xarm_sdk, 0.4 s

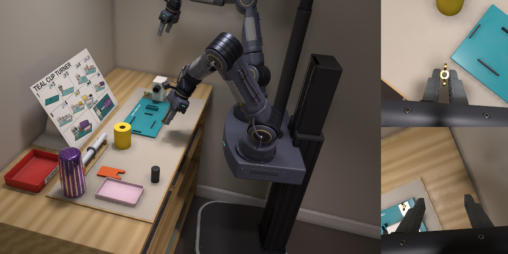R 518 -444 301, 30 -16 -94, -47 -88 0, 60. L 429 69 107, 40 18 -90, 40 -92 0, 13. Base. Camera 313 1292 892, 1 -84 -55, -99 -7 9
right.set_servo_cartesian([518.1, -443.5, 301.3, 180.0, -19.9, -27.9])
right.set_gripper_position(466)
left.set_servo_cartesian([428.8, 69.1, 106.9, 179.9, -26.0, 23.7])
left.set_gripper_position(99)
base.move(0.0, 0.0, 0.0)

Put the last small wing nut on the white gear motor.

right.set_servo_cartesian([517.9, -444.2, 301.1, 180.0, -19.8, -27.9])
left.set_servo_cartesian([428.0, -36.4, 108.5, 179.8, -25.8, 16.4])
left.set_gripper_position(0)
